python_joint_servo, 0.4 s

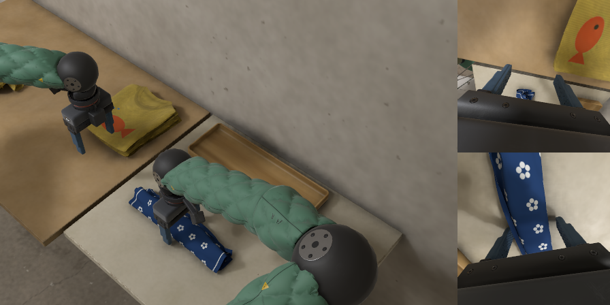R joints 119 20 -121 114 -71 62 -8, 637 46 22, 0 0 -100, -100 -1 0, 80. L joints 125 63 -117 121 -75 86 -35, 635 332 124, 0 -1 -100, 100 2 0, 80. Torso joints 542. Camera 148 -572 1156, 48 46 -75, 68 -74 -1
right.servo_j([2.078, 0.347, -2.107, 1.996, -1.245, 1.080, -0.146])
right.gripper.move(0.080)
left.servo_j([2.174, 1.106, -2.043, 2.119, -1.312, 1.498, -0.613])
left.gripper.move(0.080)
torso.move(0.542)

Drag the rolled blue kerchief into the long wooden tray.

right.servo_j([2.077, 0.345, -2.106, 1.995, -1.242, 1.084, -0.146])
right.gripper.move(0.031)
